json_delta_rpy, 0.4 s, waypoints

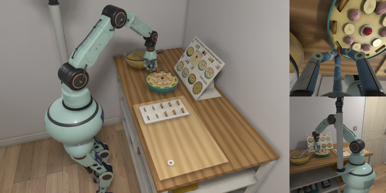R 503 284 96, 2 -3 -100, -44 -90 1, 6, tips 0 -9 146, 13 8 147, -9 5 146. Base. Camera 104 -980 921, 21 74 -63, 96 -27 0

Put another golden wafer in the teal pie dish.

{"arm": {"position": {"x": 0.1, "y": 0.0, "z": -7.1}, "rotation": {"roll": 0.1, "pitch": 0.0, "yaw": 0.1}, "grip": 0.00, "thumb": {"thumb_x": 0.0, "thumb_y": 3.1, "thumb_z": -1.4}, "index": {"index_x": -6.8, "index_y": -5.2, "index_z": -3.8}, "middle": {"middle_x": 2.4, "middle_y": 1.0, "middle_z": -1.2}}, "base": {"forward": 0.0, "left": -0.2, "turn_left": 0.0}}
